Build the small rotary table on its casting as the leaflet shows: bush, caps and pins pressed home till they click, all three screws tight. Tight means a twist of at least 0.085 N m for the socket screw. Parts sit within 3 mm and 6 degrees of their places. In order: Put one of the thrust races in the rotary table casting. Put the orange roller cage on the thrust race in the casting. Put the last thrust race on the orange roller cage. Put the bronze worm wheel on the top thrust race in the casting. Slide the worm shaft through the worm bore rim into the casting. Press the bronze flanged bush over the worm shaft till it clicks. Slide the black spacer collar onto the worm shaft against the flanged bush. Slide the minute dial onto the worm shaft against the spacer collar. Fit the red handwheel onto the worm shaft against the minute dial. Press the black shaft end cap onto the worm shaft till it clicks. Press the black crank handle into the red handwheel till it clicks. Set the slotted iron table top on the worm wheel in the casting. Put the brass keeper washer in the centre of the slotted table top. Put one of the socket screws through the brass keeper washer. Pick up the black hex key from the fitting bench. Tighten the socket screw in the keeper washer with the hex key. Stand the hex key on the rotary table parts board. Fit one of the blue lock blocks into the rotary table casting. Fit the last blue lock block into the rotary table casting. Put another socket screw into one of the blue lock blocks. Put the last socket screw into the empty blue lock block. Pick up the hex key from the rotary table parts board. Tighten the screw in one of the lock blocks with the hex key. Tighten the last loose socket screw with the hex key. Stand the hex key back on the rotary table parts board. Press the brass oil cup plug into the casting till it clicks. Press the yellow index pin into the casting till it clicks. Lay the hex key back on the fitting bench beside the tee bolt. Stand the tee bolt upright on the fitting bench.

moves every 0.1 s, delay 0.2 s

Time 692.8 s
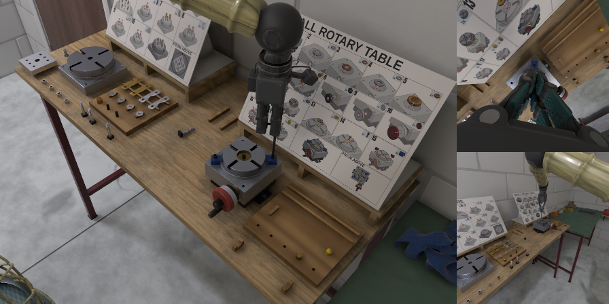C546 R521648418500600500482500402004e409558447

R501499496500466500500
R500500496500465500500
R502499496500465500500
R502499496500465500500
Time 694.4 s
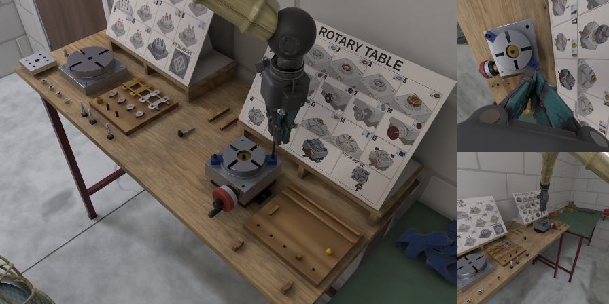C546 R526648413500600500594500534004e419537424

R500499501500495500500
R500499500500498500500
hold
R499500499
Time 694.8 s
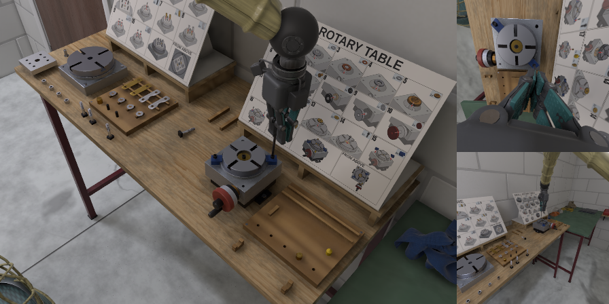C546 R527648414499600500586500551004e420535421

R499500500
hold
hold
hold
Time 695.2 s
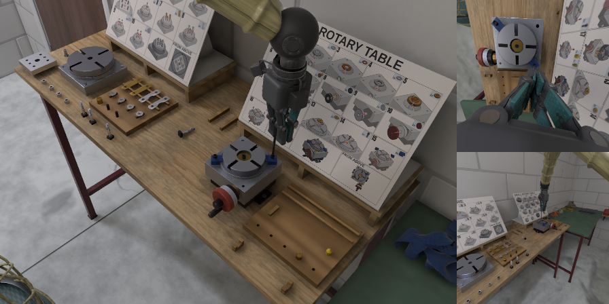C546 R527648414499600500586500552004e421535421

hold
hold
R499500500
hold
R499501500
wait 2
R499500500
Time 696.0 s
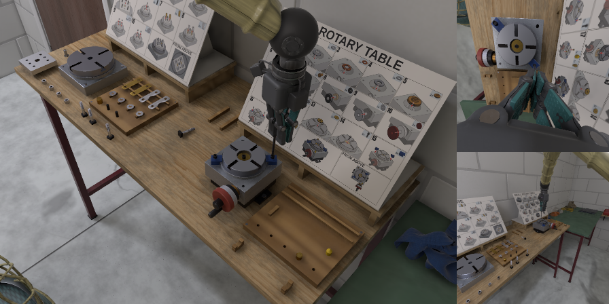C546 R527649414499600500586500551004e421535421

R499501500
hold
R500501501
hold
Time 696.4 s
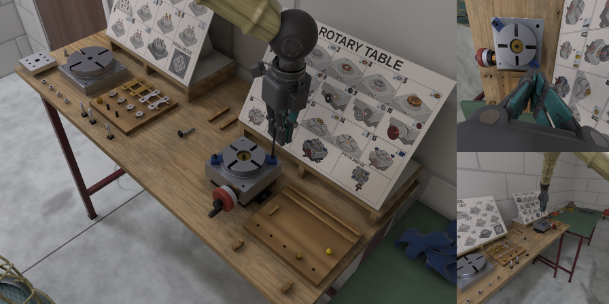C546 R527649414499600500586500551004e421535421

R499502501
hold
hold
hold
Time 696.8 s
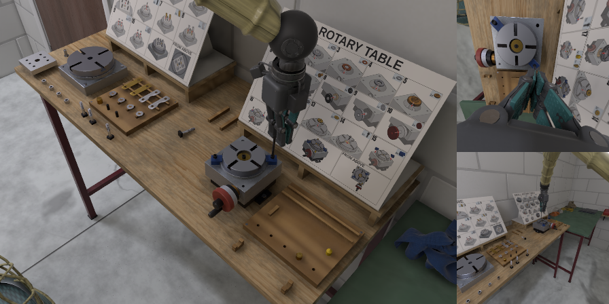C546 R527650414500600500586500551004e421536422

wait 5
R499500501500502500500
R499500500500504500500
R498500499501508500500
R498500499501512500500
R497500500500515500500
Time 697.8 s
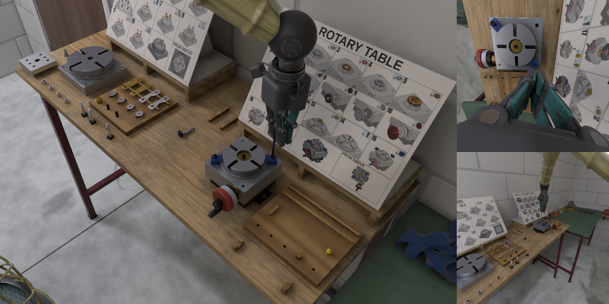C546 R527650414500600499587501549004e420536422

R497500500500518500500
R497500500500519500500
R497500500500518500500
R497500500500518500500
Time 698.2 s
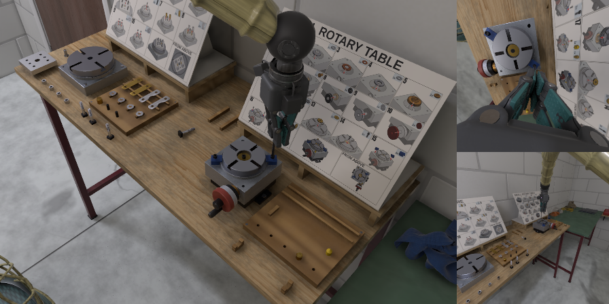C546 R526650413500600500596500528004e419538425

R498500500500519501500
R497500500500519500500
R497500500500518500500
R497500501499518500500
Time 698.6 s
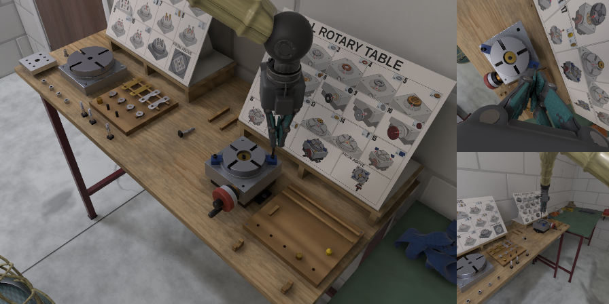C546 R525650413500600500600500500004e417541429

R497500501499518500500
R497500500500519500500
R497500500500518500500
R497500500500518500500
